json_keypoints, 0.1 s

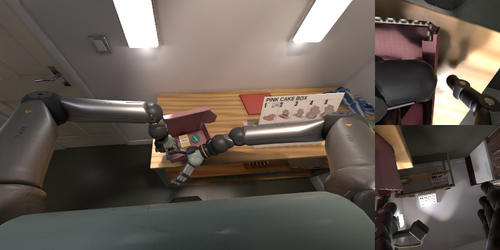R 313 46 932, -21 87 -44, -98 -17 13, 125, tips 0 -72 145, 23 71 147, 0 71 147, -23 71 146. L 434 86 853, 8 -4 -100, -21 98 -5, 27, tips 0 23 145, 23 -21 146, 0 -22 147, -23 -21 146. Base. Head -4 54. Camera 128 -6 1502, 58 -4 -81, -7 -100 0
{"right": {"points": [338.2, -59.1, 984.3, 384.4, 58.2, 922.6, 242.2, 33.6, 940.9], "thumb": [0.0, -72.3, 144.9], "index": [23.0, 70.9, 146.8], "middle": [0.0, 70.8, 146.9], "ring": [-23.0, 70.5, 146.4]}, "left": {"points": [424.6, 90.0, 972.2, 429.2, 108.4, 851.4, 439.1, 62.9, 853.9], "thumb": [0.0, 22.7, 145.2], "index": [23.0, -21.4, 146.5], "middle": [0.0, -21.6, 146.6], "ring": [-23.0, -21.5, 146.5]}, "base": [0.0, 0.0, 0.000], "head": [-0.068, 0.941]}

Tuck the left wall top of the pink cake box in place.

{"right": {"points": [340.6, -69.3, 986.7, 386.8, 47.9, 925.0, 244.6, 23.3, 943.2], "thumb": [0.0, -73.1, 144.9], "index": [23.0, 70.8, 146.9], "middle": [0.0, 70.7, 147.0], "ring": [-23.0, 70.4, 146.5]}, "left": {"points": [425.6, 87.9, 972.4, 430.6, 103.9, 851.8, 439.5, 63.1, 854.0], "thumb": [0.0, 18.7, 145.2], "index": [23.0, -18.4, 146.4], "middle": [0.0, -18.6, 146.5], "ring": [-23.0, -18.5, 146.5]}}
